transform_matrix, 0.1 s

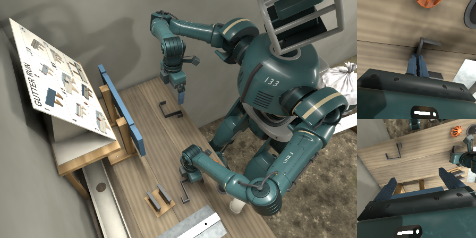R 359 -173 315, 0 0 -100, 0 100 0, 110. L 408 64 15, 0 0 -100, 10 100 0, 5. Base. Camera 667 425 1043, -29 -52 -80, -88 48 0
right matrix: -1.000 0.000 -0.001 0.359 0.000 1.000 0.000 -0.173 0.001 0.000 -1.000 0.315; gripper: 0.110
left matrix: -0.995 0.099 0.002 0.408 0.099 0.995 0.002 0.064 -0.002 0.002 -1.000 0.015; gripper: 0.005
base: 0.000 0.000 0.000

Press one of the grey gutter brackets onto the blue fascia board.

right matrix: -1.000 0.000 -0.001 0.360 0.000 1.000 0.000 -0.173 0.001 0.000 -1.000 0.315
left gripper: 0.000
